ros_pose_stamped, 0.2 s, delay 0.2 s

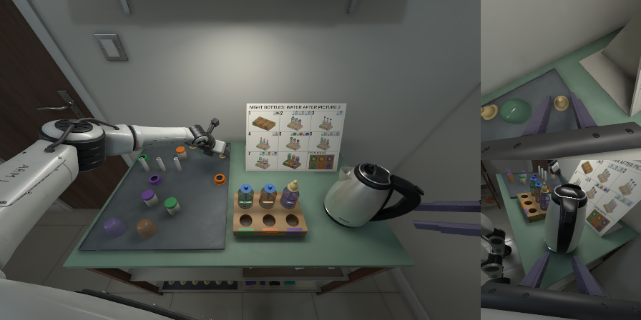R 470 -437 129, 28 67 -68, 92 -38 0, 55. L 722 228 31, 60 -12 -79, -19 -98 0, 44. Base. Head 12 44. Camera 150 17 560, 70 15 -69, 21 -98 0
right_pose: {position: {x: 0.4701, y: -0.4373, z: 0.1290}, orientation: {x: -0.763, y: -0.509, z: -0.331, w: 0.221}}
right_gripper: {position: 0.0553}
left_pose: {position: {x: 0.7216, y: 0.2278, z: 0.0306}, orientation: {x: 0.942, y: -0.093, z: 0.322, w: 0.031}}
left_gripper: {position: 0.0441}
base: {forward: 0.0000, left: 0.0000, turn_left: 0.000}
head: {pan: 0.208, tilt: 0.768}

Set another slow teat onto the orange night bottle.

right_pose: {position: {x: 0.4701, y: -0.4372, z: 0.1289}, orientation: {x: -0.763, y: -0.509, z: -0.331, w: 0.221}}
left_pose: {position: {x: 0.7216, y: 0.2280, z: 0.0307}, orientation: {x: 0.942, y: -0.092, z: 0.322, w: 0.031}}
left_gripper: {position: 0.0243}
head: {pan: 0.206, tilt: 0.767}
